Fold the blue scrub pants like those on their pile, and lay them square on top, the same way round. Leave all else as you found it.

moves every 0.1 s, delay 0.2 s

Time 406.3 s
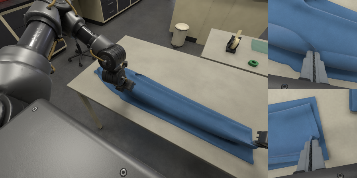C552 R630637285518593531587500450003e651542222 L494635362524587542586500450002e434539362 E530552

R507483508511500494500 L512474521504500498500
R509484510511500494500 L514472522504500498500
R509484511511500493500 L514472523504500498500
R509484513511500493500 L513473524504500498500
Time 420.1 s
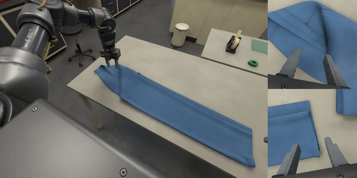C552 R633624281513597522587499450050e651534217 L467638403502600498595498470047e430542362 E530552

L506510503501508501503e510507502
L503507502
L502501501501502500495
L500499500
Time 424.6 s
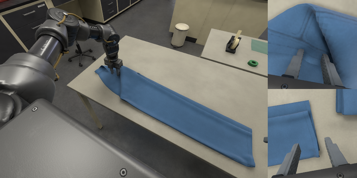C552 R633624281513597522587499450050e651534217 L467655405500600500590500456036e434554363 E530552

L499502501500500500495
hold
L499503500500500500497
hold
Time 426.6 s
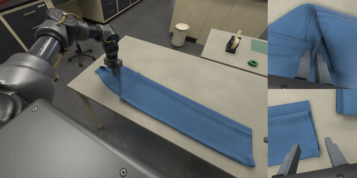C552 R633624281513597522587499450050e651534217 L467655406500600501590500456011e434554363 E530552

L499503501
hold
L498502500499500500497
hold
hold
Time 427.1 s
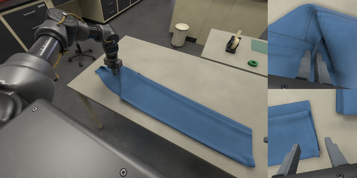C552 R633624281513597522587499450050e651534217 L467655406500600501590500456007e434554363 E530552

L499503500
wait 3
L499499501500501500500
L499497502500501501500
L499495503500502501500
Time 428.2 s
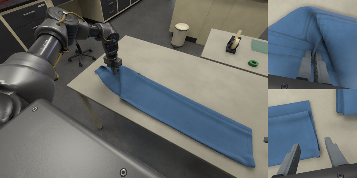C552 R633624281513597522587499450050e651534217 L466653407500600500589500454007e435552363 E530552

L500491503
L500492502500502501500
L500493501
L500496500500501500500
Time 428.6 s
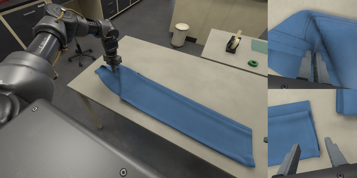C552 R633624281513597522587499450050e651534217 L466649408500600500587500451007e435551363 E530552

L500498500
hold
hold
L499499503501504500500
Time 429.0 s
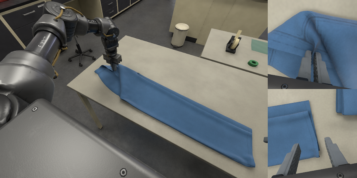C552 R633624281513597522587499450050e651534217 L466647408500600500586500450007e435549363 E530552

L497497506502507500500
L495495510502510500500e497502501
L494495512503511499500
L494495512503513499500
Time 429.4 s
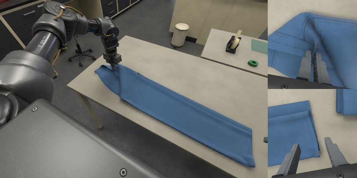C552 R633624281513597522587499450050e651534217 L465647410500600502583501444007e434549363 E530552

L494493513504515499500
L494494514503515499497
L493494514504515499500e497501500
L494494514504515499500e495501499
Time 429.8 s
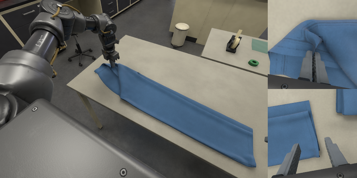C552 R633623281513597522587499450050e651534217 L464644414501600505573503432004e433548363 E530552

L493494514504515499504
L493495513503514500500
L495492513503513500500
L496495510503511500500e498501500
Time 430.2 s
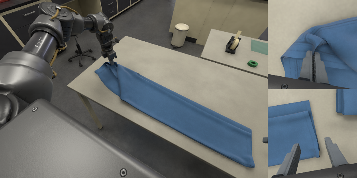C552 R633625281513597522587499450050e651535217 L461643420504599509557505418003e432549363 E530552

L496496508502509499500e496505500
L496498505501506499500e496503501
hold
L500500500
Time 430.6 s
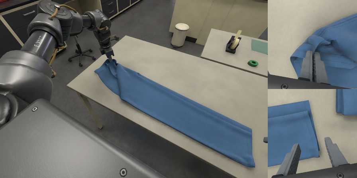C552 R633624281513597522587499450050e651534217 L459640424507599512543508410003e431549362 E530552

hold
hold
hold
L500500500
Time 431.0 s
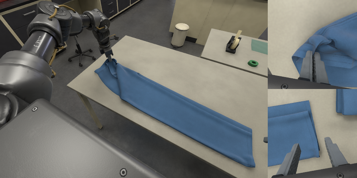C552 R633624281513597522587499450050e651534217 L458640425507599512542508410003e431549362 E530552

hold
hold
hold
hold
hold
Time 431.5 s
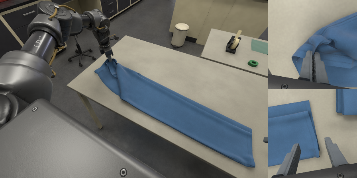C552 R633624281513597522587499450050e651534217 L459640425507599512542508410003e431549362 E530552

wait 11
L498500504501504501500
L496500509501508501500
L493500513502512501500
L492500515502514501500e510508502
L491500515503516502500e511510501
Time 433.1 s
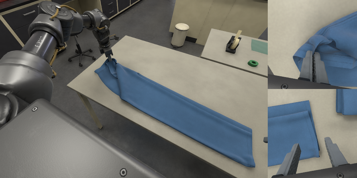C552 R633624281513597522587499450050e651534217 L458640427507599512535509407003e433549363 E530552

L491501515503516502500e513512501
L491501515503517502500
L491503514503518503500
L492501513503518504500
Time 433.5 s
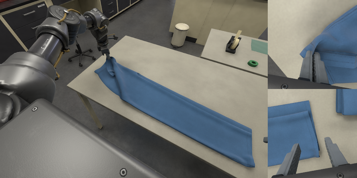C552 R633624281513597522587499450050e651535217 L454641433508599514514513402003e439554363 E530552

L492504512503516505500
L493506510503515505500
L493508509503514506500
L493508508503513506500
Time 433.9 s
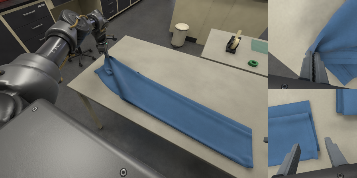C552 R633624281513597522587499450050e651534217 L451642438506599516490517402003e445558363 E530552

L493509507503512505500
L494508506503510504500
L496508504502509503500
hold
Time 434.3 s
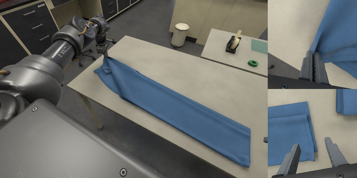C552 R633624281513597522587499450050e651534217 L448645440502598519471519406003e447561363 E530552

L499502501500502501500
hold
hold
hold
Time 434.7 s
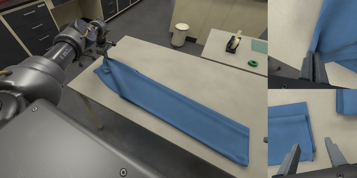C552 R633624281513597522587499450050e651534217 L448647441501598520465519408003e448563363 E530552

hold
L498504500
L498509500
L498511500501501500500
L499509500500501500514
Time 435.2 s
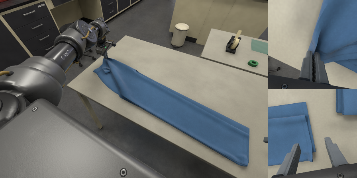C552 R633624281513597522587499450050e651534217 L447648441501598519465519408003e448565363 E530552

L498505500500501500507
L499502500500500500524
hold
hold
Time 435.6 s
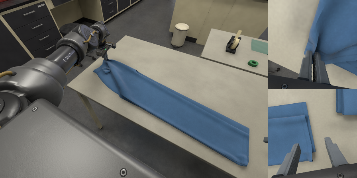C552 R633624281513597522587499450050e651534217 L447651441501598520465519408011e448567362 E530552

hold
L500500500500500500517
L500499500
hold
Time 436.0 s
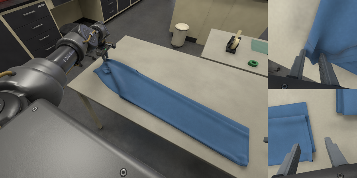C552 R633624281513597522587499450050e651534217 L447651441502598520465519408041e448567362 E530552

hold
L500500500500500500511
L500498500500498500500
L500496499499496499500
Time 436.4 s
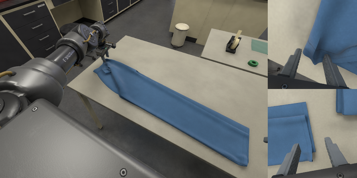C552 R633624281513597522587499450050e651534217 L447651441502598520465519408051e448567362 E530552

L500489498499493499500
L500482497499490499500
L500475496498489498500
L500475494498488498500
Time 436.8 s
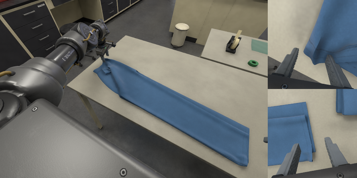C552 R633624281513597522587499450050e651534217 L447647441501598519473518405055e448563363 E530552

L500480493498488498500
L500487492498488498500
L499494491497487499500e500496499
L500498490497487499500e502501500
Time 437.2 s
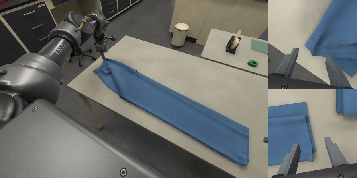C552 R633624281513597522587499450050e651534217 L447639438501599517490517402055e445556364 E530552

L502500489497486499500e500500500
L500501487496486499500e495496500
L500501485496486499500e491494501
L500501484497486499500e486495500
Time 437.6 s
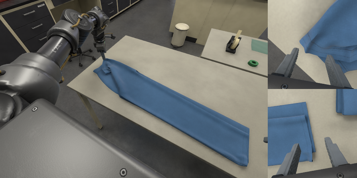C552 R633624281513597522587499450050e651534217 L447638434500599512509512401055e444555363 E530552

L501500483497486499500e483494499
L501500482497486499500
L501501481496486499500
L501501480497486499500
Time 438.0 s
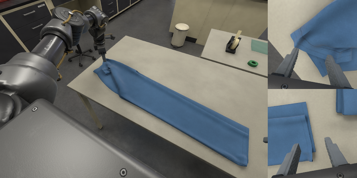C552 R633624281513597522587499450050e651535217 L447639427499600508528508404055e437553363 E530552

L501502478497487499500
L500502476497486499500
L501502475496486499500
L501502476496487499500
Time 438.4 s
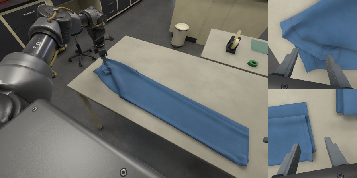C552 R633624281513597522587499450050e651534217 L448640419499600504546504411055e428551362 E530552

L501501485498492499500
hold
hold
hold
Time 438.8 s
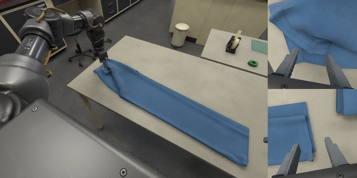C552 R633624281513597522587499450050e651534217 L448640413500600501557501418055e422552361 E530552

L501504499500500500503
L502508497500499500500
L502511496499498500500
L503511496499498500495
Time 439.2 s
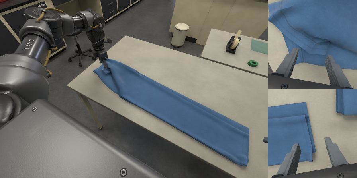C552 R633624281513597522587499450050e651534217 L448641412500600501557501418056e422552361 E530552

L503513496500498500500
L504514495500497500500
L503515495500497500494
L504515494500498500496
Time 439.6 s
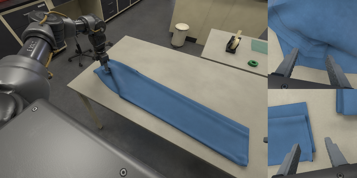C552 R633624281513597522587499450050e651534217 L450647411500600500560500420053e423555361 E530552

L503514495500498500500
L503512496500498500500
L503511496500498500500
L503508497500498500500
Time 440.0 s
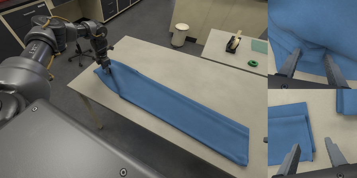C552 R633624281513597522587499450050e651534217 L451652409500600500562500422049e423558361 E530552

L501505498500499500503
hold
hold
L500500500500500500496
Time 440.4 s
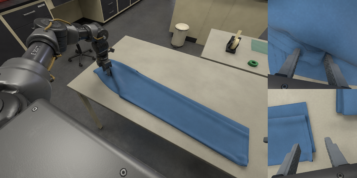C552 R633624281513597522587499450050e651534217 L452655408499600500564500423052e423560360 E530552

hold
L500500500
hold
hold
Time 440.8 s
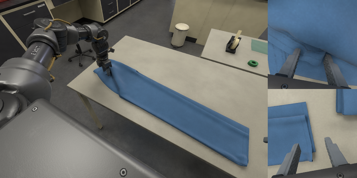C552 R633624281513597522587499450050e651534217 L452655408499600500564500423048e423560360 E530552

L500500500500500499495
hold
L499500500500500500497
hold
hold
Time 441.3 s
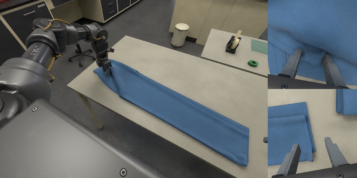C552 R633624281513597522587499450050e651534217 L452655408500600500564500423040e423560360 E530552

hold
L500500500500500500496
hold
L500500501
hold
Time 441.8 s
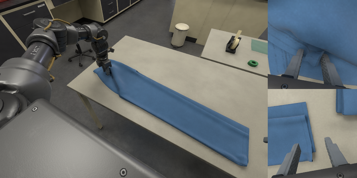C552 R633624281513597522587499450050e651534217 L451655408500600500564500423036e423560360 E530552

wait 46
L499500500500500500495
hold
hold
hold
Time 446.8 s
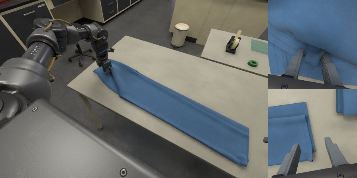C552 R633624281513597522587499450050e651534217 L451655408500600500564500423036e423560360 E530552

L500500500500500500497
hold
hold
hold
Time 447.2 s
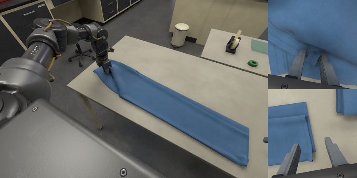C552 R633624281513597522587499450050e651534217 L451655408500600500564500423028e423560360 E530552

L500500500500500500495
hold
L499500501
hold
L500500500500500500495
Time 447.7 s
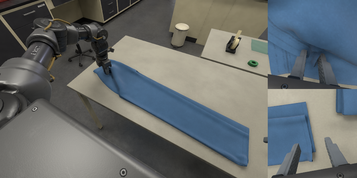C552 R633624281513597522587499450050e651534217 L451655408500600500564500423024e423560360 E530552

L500501500
L500501501500500500497
hold
L500500500
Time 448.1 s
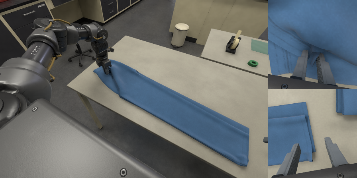C552 R633624281513597522587499450050e651534217 L451655408500600500564500423016e423560361 E530552

hold
L500500500500500500496
hold
hold
L499501501
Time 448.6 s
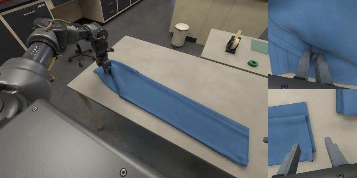C552 R633624281513597522587499450050e651534217 L451655409499600500564500423013e424560361 E530552

L499501501500500500496
hold
L500500500500500500497
hold
hold
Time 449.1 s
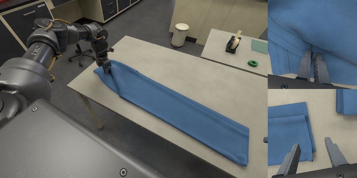C552 R633624281513597522587499450050e651534217 L451655409499600500564500423006e424560361 E530552

hold
L499500501
hold
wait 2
L499496501500502500500
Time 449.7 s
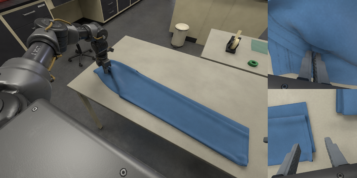C552 R633624281513597522587499450050e651534217 L450655409499600500564500423006e424560361 E530552

L497492502500505499500
L495488504500508499500
L494487504500509500500
L493486505500510500500
L492487505500511500500
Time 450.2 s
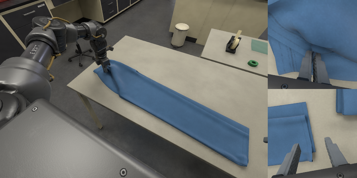C552 R633624281513597522587499450050e651534217 L449651410500600500557500418006e423558360 E530552

L492488506500512500500
L491489506500513500500
L490493507500514500500
L489496508501515500500
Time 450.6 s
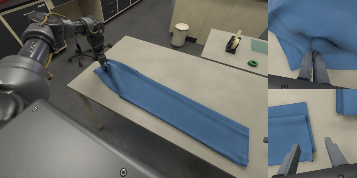C552 R633624281513597522587499450050e651534217 L446646412500600500544500410005e422554361 E530552

L488499508502517500500
L485499508502518499500
L485499508502518499500
L485500508502518499500
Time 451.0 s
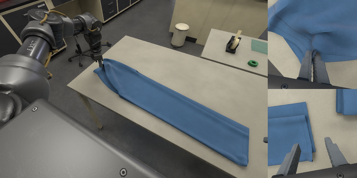C552 R633624281513597522587499450050e651534217 L441645415500600501523501403005e421553360 E530552

L488500507503518499500
L490501505503516500500
L493503504502514500500
L494506502502512500500
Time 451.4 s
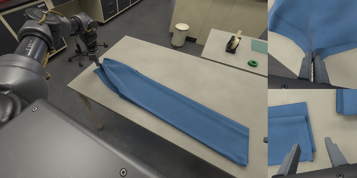C552 R633624281513597522587499450050e651534217 L436645418503600504499504400005e419552360 E530552

L496509501502511500500
L496510500502510500500
L497510500502508500500
L497509500501507499500
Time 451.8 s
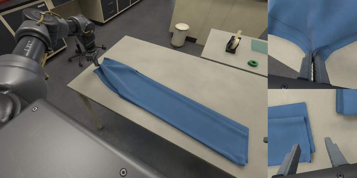C552 R633624281513597522587499450050e651534217 L434648419503600506482507402005e418554359 E530552

L499506500
hold
hold
hold
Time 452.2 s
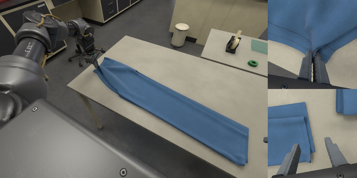C552 R633624281513597522587499450050e651534217 L434651419505600507474508404005e417555359 E530552

hold
L500500497501500501500
L501501495
L502501494
L502501494
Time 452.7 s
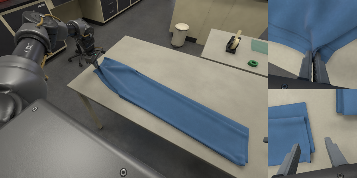C552 R633624281513597522587499450050e651534217 L434651418504600508474509404005e416555359 E530552

L501501494500501500500
L500501495500501500514
L500500497500500500509
L500500498500500500517
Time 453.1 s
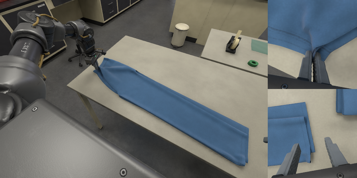C552 R633624281513597522587499450050e651534217 L434651416504600508474509404011e413554358 E530552

L500499498
L499499498500500500523
L499499498
L499500498500500500514
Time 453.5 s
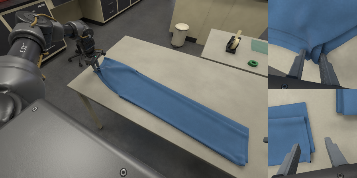C552 R633624281513597522587499450050e651534217 L434651415504600508474509404042e413554357 E530552

L499499498
L499499498500500500514
hold
L499499498
